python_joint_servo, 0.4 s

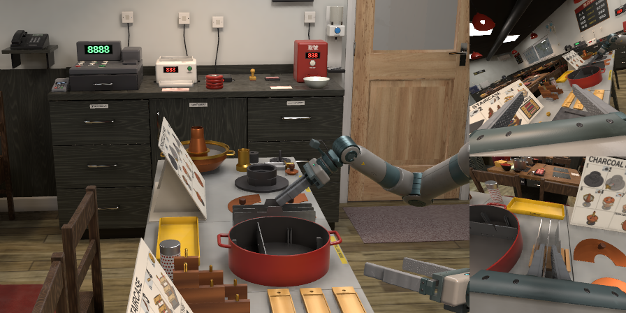R joints 32 47 -19 120 -135 75 22, 687 -322 107, 75 21 -62, 27 -96 0, 17. L joints -33 36 72 137 118 -60 134, 360 443 266, 84 -53 -7, -53 -81 -24, 128. Torso joints 580. Base. Camera 398 1655 829, 21 -94 -28, -98 -21 0
right.servo_j([0.555, 0.826, -0.331, 2.090, -2.364, 1.311, 0.385])
right.gripper.move(0.017)
left.servo_j([-0.584, 0.635, 1.264, 2.391, 2.059, -1.046, 2.339])
left.gripper.move(0.128)
torso.move(0.580)
base.move(0.000, 0.000, 0.000)

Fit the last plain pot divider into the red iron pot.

right.servo_j([0.534, 0.772, -0.370, 2.003, -2.434, 1.234, 0.345])
left.servo_j([-0.584, 0.635, 1.264, 2.391, 2.060, -1.047, 2.339])
